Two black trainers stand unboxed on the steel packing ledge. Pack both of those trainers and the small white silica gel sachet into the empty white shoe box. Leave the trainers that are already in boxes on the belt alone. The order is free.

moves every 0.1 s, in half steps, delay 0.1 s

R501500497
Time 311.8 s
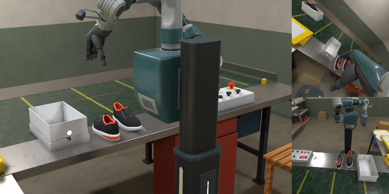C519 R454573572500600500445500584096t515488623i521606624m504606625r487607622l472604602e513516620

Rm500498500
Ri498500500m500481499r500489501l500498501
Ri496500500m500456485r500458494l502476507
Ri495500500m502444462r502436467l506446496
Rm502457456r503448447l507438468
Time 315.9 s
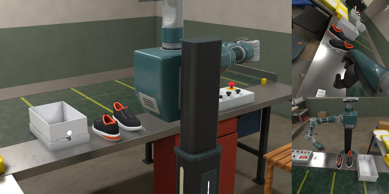C519 R537641694499600500406499466027t517518607i516576608m506544574r490540566l479539559e610582644

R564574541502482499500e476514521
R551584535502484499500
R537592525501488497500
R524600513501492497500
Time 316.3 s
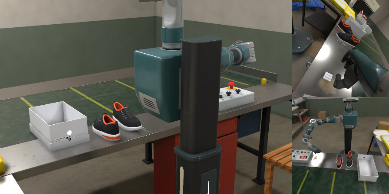C519 R548658702500600499411499455027t517518607i516576608m506544574r490540566l479539559e604586648

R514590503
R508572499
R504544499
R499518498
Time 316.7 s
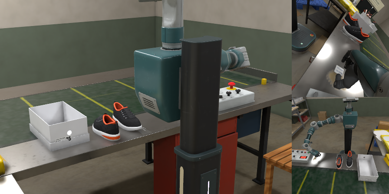C519 R550674703500600500411500454027t517518607i516576608m506544574r490540566l479539559e600592650

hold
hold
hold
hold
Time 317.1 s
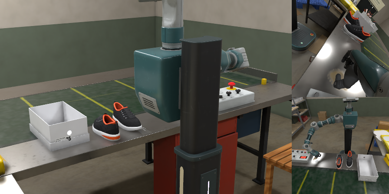C519 R550674703500600500411500454027t517518607i516576608m506544574r490540566l479539559e600592650

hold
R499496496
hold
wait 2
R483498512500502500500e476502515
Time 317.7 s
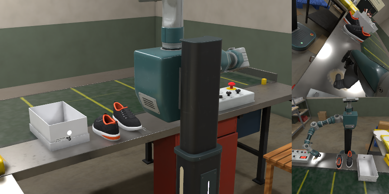C519 R550674703500600500411500454027t517518607i516576608m506544574r490540566l479539559e600592650

R467500531500504500500e456508525
R449500548500508500500e436516534
R446502551500510500500e427522533
R453498547500508500500
